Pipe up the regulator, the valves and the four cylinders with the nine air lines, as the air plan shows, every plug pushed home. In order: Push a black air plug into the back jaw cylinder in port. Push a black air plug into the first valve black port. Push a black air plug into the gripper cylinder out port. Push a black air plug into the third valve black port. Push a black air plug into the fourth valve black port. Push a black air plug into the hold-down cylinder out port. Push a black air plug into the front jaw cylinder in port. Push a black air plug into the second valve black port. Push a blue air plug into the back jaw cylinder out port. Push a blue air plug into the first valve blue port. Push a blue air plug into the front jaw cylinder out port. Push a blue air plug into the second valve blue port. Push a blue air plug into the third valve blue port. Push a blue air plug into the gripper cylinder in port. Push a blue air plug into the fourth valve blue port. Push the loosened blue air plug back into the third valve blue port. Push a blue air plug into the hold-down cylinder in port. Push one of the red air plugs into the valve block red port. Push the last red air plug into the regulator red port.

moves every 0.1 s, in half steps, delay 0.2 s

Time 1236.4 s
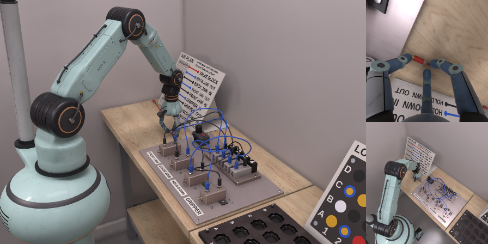C526 R486680608497600505453494588033t500457646i514508646m487508647e452554558

R500508500
R500508498
R500508498
hold
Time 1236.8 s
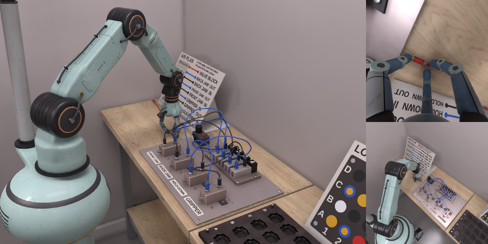C526 R486681608497600505453494588033t500457646i514508646m487508647e452554558

hold
hold
Ri493496500m506496500
hold
Rt500501500
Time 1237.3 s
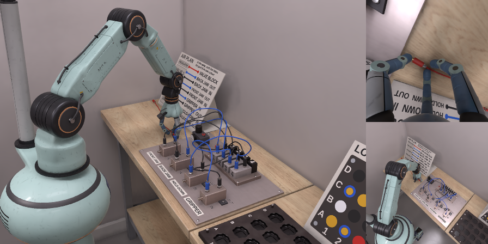C526 R486682608497600505453494588033t500457646i513508646m487508647e453555558

Rt500501501i497498500
hold
hold
hold
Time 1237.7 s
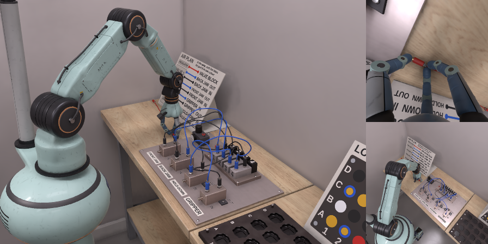C526 R486682608497600505453494588025t500457647i508505647m491505647e453555558

Rt500501499
Rt500500498
Rt500500497
Rt500499498
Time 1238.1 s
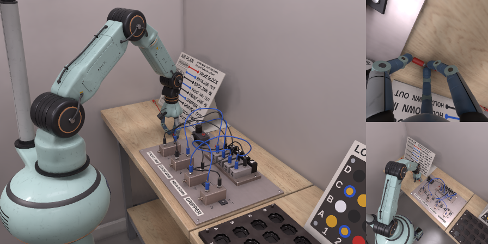C526 R486682608497600505453494588025t500458647i508505647m491505648e453555558

Rt500499500
Rt500499501
Rt500500502
hold
